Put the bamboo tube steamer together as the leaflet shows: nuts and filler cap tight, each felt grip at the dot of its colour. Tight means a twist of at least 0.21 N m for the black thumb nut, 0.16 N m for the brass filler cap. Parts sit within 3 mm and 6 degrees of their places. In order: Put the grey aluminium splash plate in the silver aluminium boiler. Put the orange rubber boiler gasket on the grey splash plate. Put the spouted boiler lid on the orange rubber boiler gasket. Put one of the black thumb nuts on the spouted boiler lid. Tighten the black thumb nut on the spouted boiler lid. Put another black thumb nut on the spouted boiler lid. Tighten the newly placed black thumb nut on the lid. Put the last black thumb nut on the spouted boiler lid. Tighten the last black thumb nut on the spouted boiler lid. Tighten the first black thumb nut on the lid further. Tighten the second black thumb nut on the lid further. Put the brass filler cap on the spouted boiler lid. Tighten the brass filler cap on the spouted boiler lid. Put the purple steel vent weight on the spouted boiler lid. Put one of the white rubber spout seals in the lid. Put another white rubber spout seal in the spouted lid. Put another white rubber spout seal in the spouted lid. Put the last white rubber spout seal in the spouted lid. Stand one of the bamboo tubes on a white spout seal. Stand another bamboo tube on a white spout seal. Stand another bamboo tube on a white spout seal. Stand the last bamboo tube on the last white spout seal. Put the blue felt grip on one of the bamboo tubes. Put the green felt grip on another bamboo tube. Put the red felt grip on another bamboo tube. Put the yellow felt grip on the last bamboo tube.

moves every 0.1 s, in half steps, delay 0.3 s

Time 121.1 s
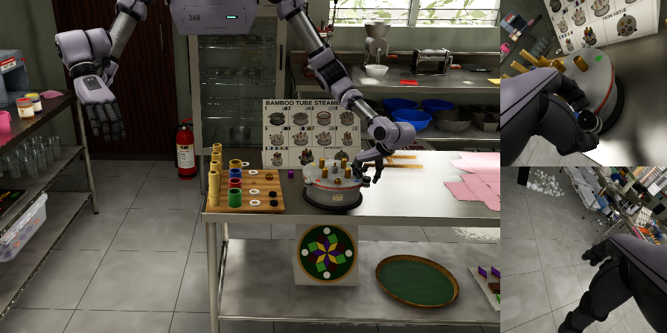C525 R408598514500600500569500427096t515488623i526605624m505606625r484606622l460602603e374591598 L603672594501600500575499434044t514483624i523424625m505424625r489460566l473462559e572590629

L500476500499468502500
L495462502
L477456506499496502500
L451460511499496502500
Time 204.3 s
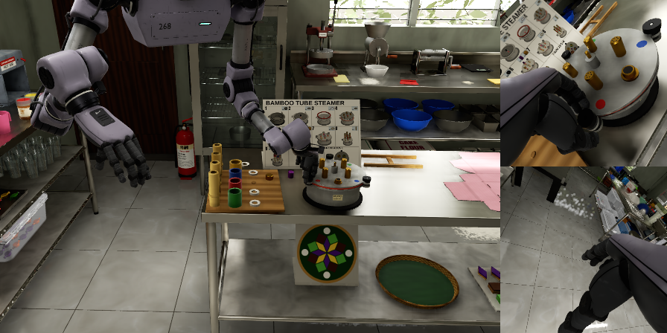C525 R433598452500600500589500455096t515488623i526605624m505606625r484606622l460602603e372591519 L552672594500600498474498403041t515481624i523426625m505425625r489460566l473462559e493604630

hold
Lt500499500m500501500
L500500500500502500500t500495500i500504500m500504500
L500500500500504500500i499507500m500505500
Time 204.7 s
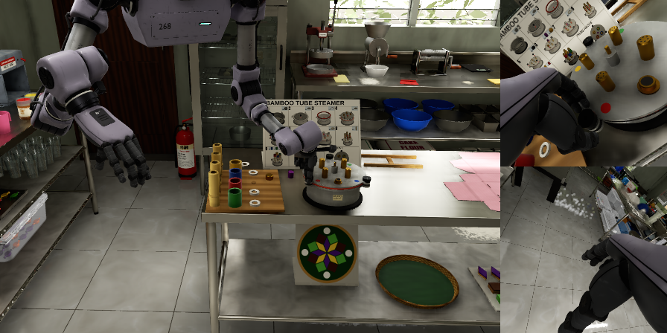C525 R433598452500600500589500455096t515488623i526605624m505606625r484606622l460602603e372591519 L552672594500600500489500401041t515481624i523426625m505425625r489460566l473462559e496605628

L500500500500504500500t500495500i500504500m500505500
L500500500500508500500t500496500i500504500m500505500
L500500500500540500500t500496500i500504500m500505500
L499500502500582500500t500499500i500499500m500501500
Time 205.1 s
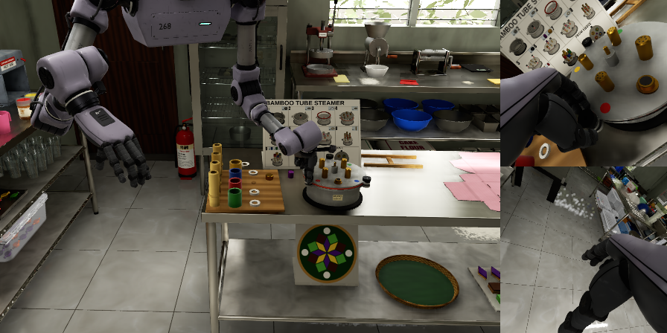C525 R433598452500600500589500455096t515488623i526605624m505606625r484606622l460602603e372591519 L552672594500600500487500401032t515477624i522431625m505429625r489460566l473462559e496605628

L499502502500608500500t501492498i500503499m500503499r500500499l500500499
L500500500498614499500t501484495i499507498m500507497r500500497l500500497
L502498501498614499500t501480494i499510498m500508497
L501498503499616497500t501482495m500508497r500500497
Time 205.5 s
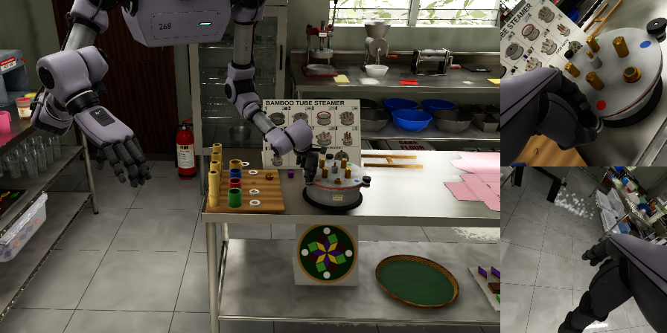C525 R433598452500600500589500455096t515488623i526605624m505606625r484606622l460602603e372591519 L552672594499600500450499413026t515474625i522432625m505433625r489460566l473462559e490604631

L502498501499616497500t501482495i499509498m500509497r500500497l500500498
L502498501498616499500t501483495l500500498
L502498501497616501500t501485495i499507498m500507497r500500497l500500498
L502498501497614501500t501486496i500506498m500506498r500499497l500499498
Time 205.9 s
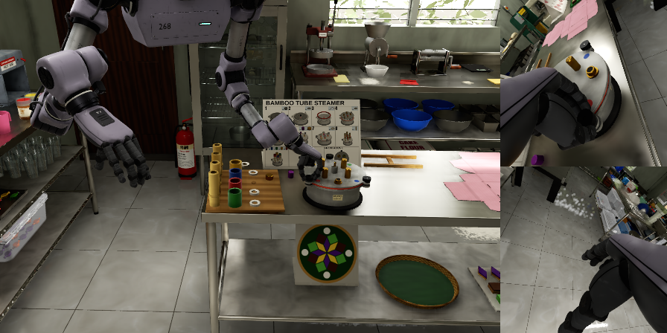C525 R433598452500600500589500455096t515488623i526605624m505606625r484606622l460602603e372591519 L552672594499600501401499487022t515472624i522434625m505434625r489460562l473462556e481595652

L502498501497608501500t501487496l500499498
L503498499497596501500t501488497i500505499m500505498r500499497l500499498
L503498499497588501500t501487497i500506499r500499498l500499498
L503498499498588499500m500506498r500499498
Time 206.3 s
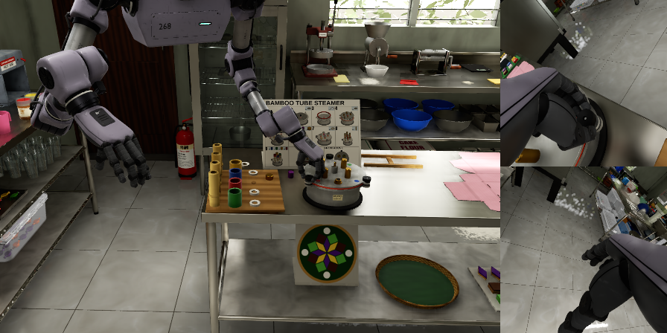C525 R433598453500600500589500455096t515488623i526605624m505606625r484606622l460602603e372591519 L552672595500600502422499563023t515472624i522434625m505435625r488459558l473461553e492586668

L501500498500588500500r500499499l500499499
L501500498499590502500
L501500498499594502500
L500500500499598502500t500489497i500505499m500504499
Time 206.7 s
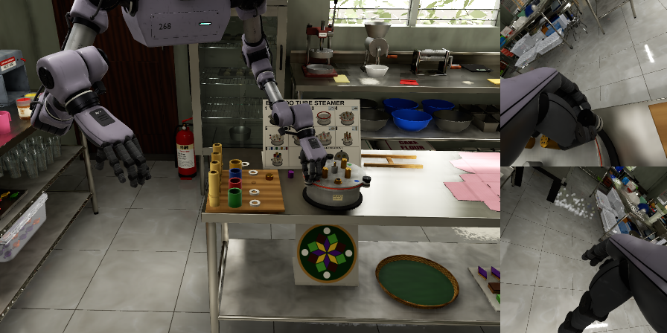C525 R433598453500600500589500455096t515488623i526605624m505606625r484606622l460602603e372591519 L552672595501600501474499597023t516472624i522434625m505435625r488458556l472460551e510579674

L501500498501606503500i500504499
L499498497501612503500t500490497
L499498497501614503500
L499498497500616504500
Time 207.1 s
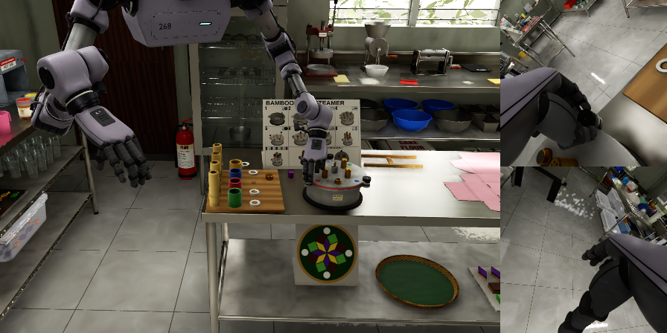C525 R434598453500600500589500455096t515488623i526605624m505606625r484606622l460602603e372591519 L552672595502600501534499594023t515472624i522434625m505435625r488457556l472460551e527575673

L499498497501614503500t500488497i500505499
L499498497502616501500
L499500497502614501500t500487497m500505498
L499500497504604502500
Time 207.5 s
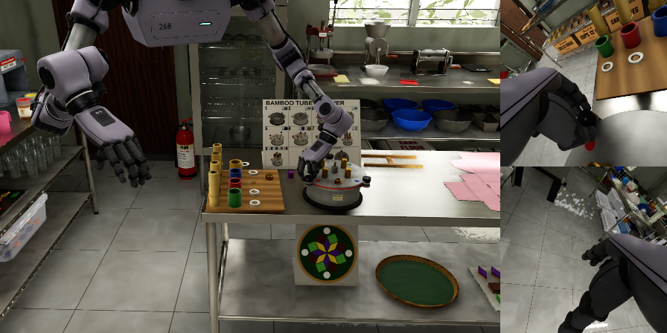C525 R434598453500600500589500455096t515488623i526605624m505606625r484606622l460602603e372591519 L552672595501600499596499530023t515473624i522434625m505435625r488457556l472460551e534585656

L499498497504560502500t501488497
Lt501489497
Lm500504499
hold
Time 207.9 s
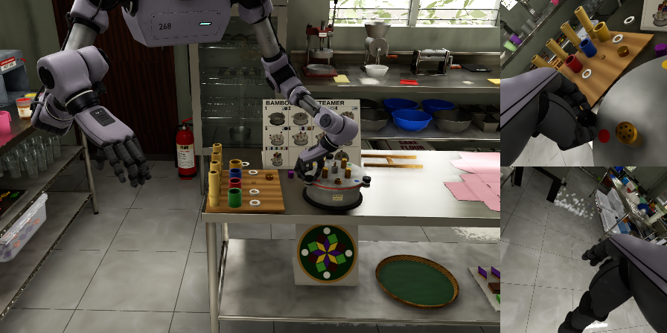C525 R433598452500600500589500455096t515488623i526605624m505606625r484606622l460602603e372591519 L552672594500600499594499467023t515472624i522434625m505435625r488457556l472460551e527595642

Lt500493498i500503499m500503499
L496500498500498500500t500498500i500501500m500501500
L496500498500496500500t500501500i500499500m500500499
L496500498500494500500m500499500
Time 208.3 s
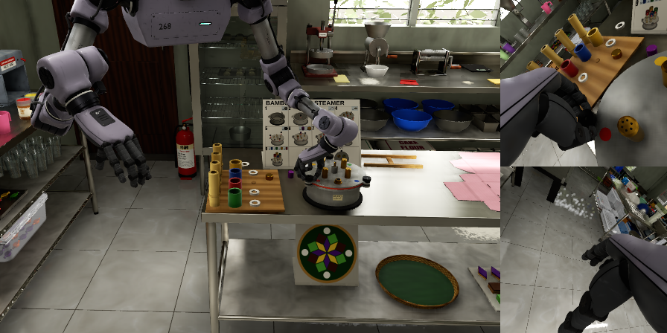C525 R433598453500600500589500455096t515488623i526605624m505606625r484606622l460602603e372591519 L552672594500600500593500464023t515472624i522434625m505435625r488457556l472460551e526597639

L498500499500482500500t499500500i500499500m500498500
L500502500500444500500t499500500i500499500
L502500501500406500500t500503500i500496500m500496500
L501498503500390500500t500506500i501494500m500493500r500501504l500501503
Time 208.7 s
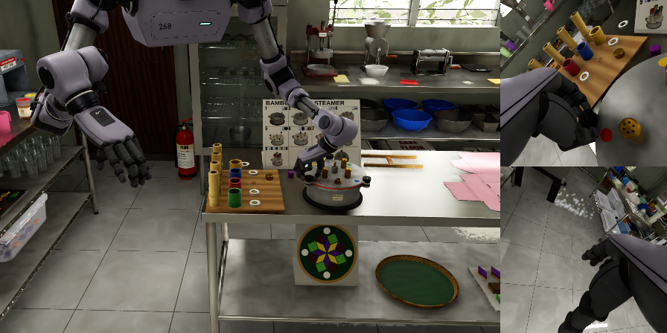C525 R433598452500600500589500455096t515488623i526605624m505606625r484606622l460602603e372591519 L552672594500600500595500470027t516475624i522433625m505434625r488457556l472460551e526596641

L499498502500386500500r500502506l500501504
L499500502497386501500t500503500r500503507l500501504
L500500500496386500500r500501505l500501505
L501498503498384499500i500499500r500500504
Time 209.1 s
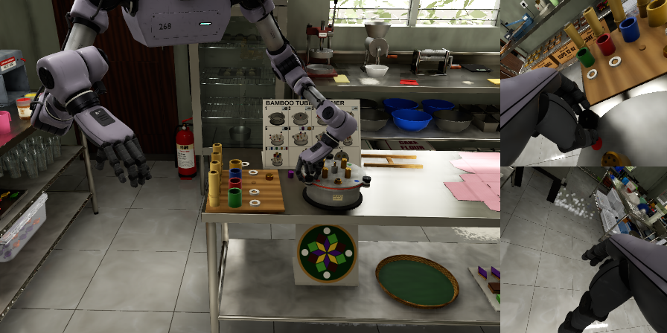C525 R433598453500600500589500455096t515488623i526605624m505606625r484606622l460602603e372591519 L552672594501600501591499542038t515480624i523427625m505427625r488459559l473461554e534584657

L499498502498386499500l500501503
L498500499496394498500r500500502
L498500499496400498500
L498498499497406496500l500500501
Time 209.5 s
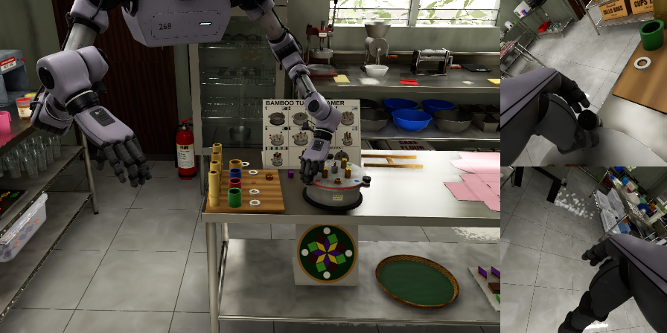C525 R433598453500600500589500455096t515488623i526605624m505606625r484606622l460602603e372591519 L552672595500600502542498591040t515481624i523426625m505426625r489460565l473462558e533576669

L498498499499410497500
L496500498499412497500
L497502496499412497500
L499502497499412497500
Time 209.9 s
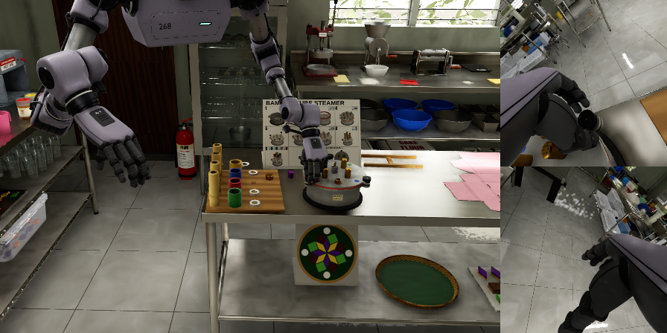C525 R433598453500600500589500455096t515488623i526605624m505606625r484606622l460602603e372591519 L552672595499600501465499594040t515481624i523426625m505426625r489460566l473462560e508580674

L498502499501404498500
L501500498502394496500
L501500498502386496500
L501500498501388498500
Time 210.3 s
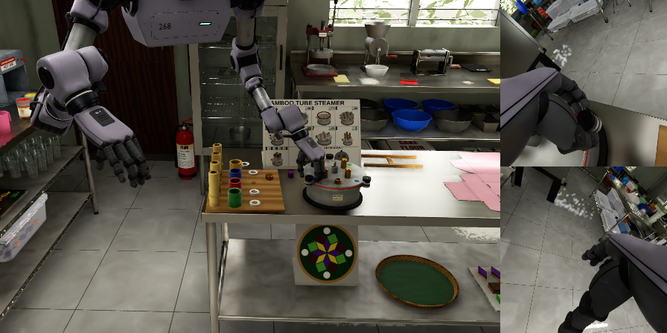C525 R433598453500600500589500455096t515488623i526605624m505606625r484606622l460602603e372591519 L551672594498600500416498554040t515481624i523426625m505426625r489460566l473462560e490587667

L502500501501384498500
L501498498503386499500
L499498497503386499500
L499500497503384499500
